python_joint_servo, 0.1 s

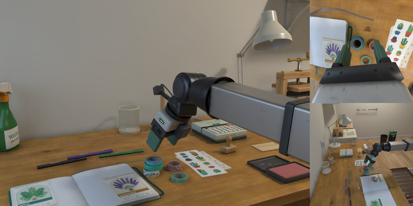R joints -8 94 196 162 7 -63 167, 920 149 92, 51 17 -84, 32 -95 0, 61. Camera 185 504 373, 89 -40 -21, -42 -91 -1
arm.servo_j([-0.132, 1.646, 0.196, 0.162, 0.117, -1.092, 2.922])
arm.gripper.move(0.061)

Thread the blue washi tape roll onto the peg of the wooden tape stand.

arm.servo_j([-0.143, 1.637, 0.197, 0.163, 0.110, -1.082, 2.933])
arm.gripper.move(0.057)
